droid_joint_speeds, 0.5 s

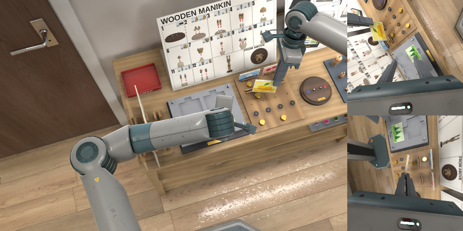R joints 89 42 -93 76 107 -94 -38, 640 -293 144, -28 17 -95, 91 -28 -32, 4. L joints 80 15 -85 113 56 -82 -19, 584 -89 146, 39 -28 -88, -80 38 -47, 60. Torso joints 666. Base. Camera 218 136 1233, 35 -5 -94, -28 -96 -5

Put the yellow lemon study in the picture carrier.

[-0.15, -0.09, 0.06, -0.11, 0.58, 0.04, 0.62, 1.00, -0.06, 0.02, -0.07, 0.07, -0.40, 0.31, -0.24, 0.53, -0.002, 0.000, 0.000, 0.000]
